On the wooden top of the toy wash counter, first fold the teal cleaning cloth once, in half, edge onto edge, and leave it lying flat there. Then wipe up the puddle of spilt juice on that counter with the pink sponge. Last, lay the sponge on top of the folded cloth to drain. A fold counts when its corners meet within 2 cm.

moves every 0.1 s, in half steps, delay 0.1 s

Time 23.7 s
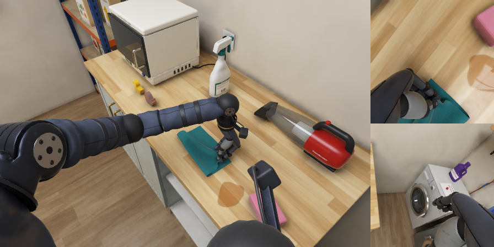C546 R533599261500600500599500485096t515488623i521606624m504606625r487607622l472604602e479553189 L518680378447580471423440476000t514452623i522447626m504447627r488453622l473451610e446634376

hold
hold
hold
hold
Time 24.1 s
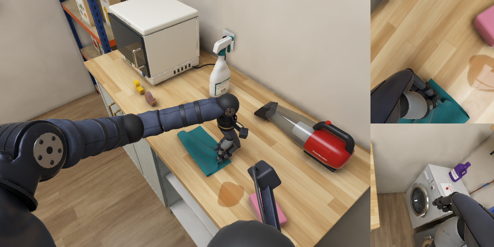C546 R533599261500600500599500485096t515488623i521606624m504606625r487607622l472604602e479553189 L518680378447580471423440476000t514452623i522447626m504447627r488453622l473451610e446634376

hold
hold
hold
hold
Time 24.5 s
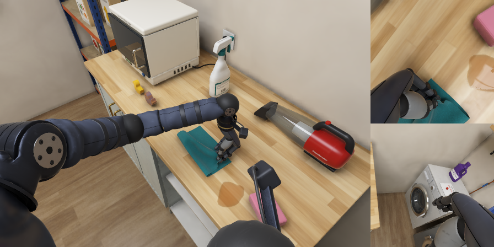C546 R533599261500600500599500485096t515488623i521606624m504606625r487607622l472604602e479553189 L518680378447580471423440476000t514452623i522447626m504447627r488453622l473451610e446634376

hold
hold
hold
hold
